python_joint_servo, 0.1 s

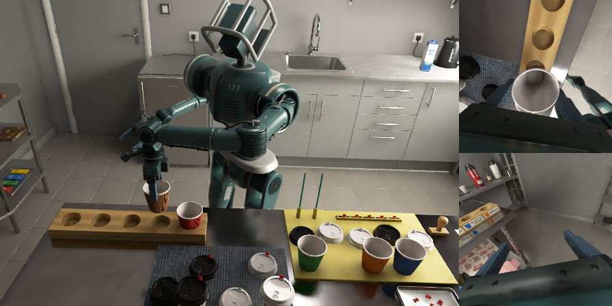R joints -48 33 20 132 13 -22 26, 362 -370 85, 93 0 -38, 0 -100 0, 110. L joints 98 30 -99 88 -83 86 16, 502 122 185, 0 0 -100, -67 -74 0, 82. Torso joints 503. Base. Camera 952 975 898, -57 -64 -52, -76 66 3
right.servo_j([-0.836, 0.579, 0.350, 2.311, 0.224, -0.378, 0.450])
right.gripper.move(0.110)
left.servo_j([1.711, 0.517, -1.723, 1.543, -1.445, 1.495, 0.281])
left.gripper.move(0.082)
torso.move(0.503)
base.move(0.000, 0.000, 0.000)

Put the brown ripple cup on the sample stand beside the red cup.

left.servo_j([1.646, 0.512, -1.753, 1.540, -1.498, 1.431, 0.286])
left.gripper.move(0.081)
